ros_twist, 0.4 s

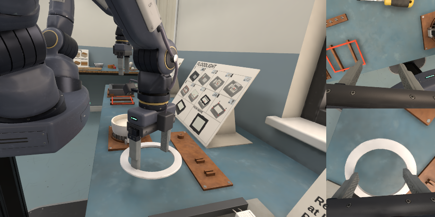R 348 -292 60, 0 0 -100, 81 59 0, 91. L 319 208 196, 0 0 -100, -37 -93 -1, 74. Base. Camera 263 -646 293, 27 91 -31, 96 -27 6

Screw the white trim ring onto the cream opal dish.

right_twist: {linear: {x: -0.030, y: 0.235, z: 0.068}, angular: {x: 0.00, y: -0.01, z: 1.13}}
right_gripper: {position: 0.096}
left_twist: {linear: {x: 0.001, y: 0.001, z: 0.000}, angular: {x: 0.00, y: 0.00, z: 0.00}}
left_gripper: {position: 0.074}
cmd_vel: {linear: {x: 0.000, y: 0.000}, angular: {z: 0.000}}
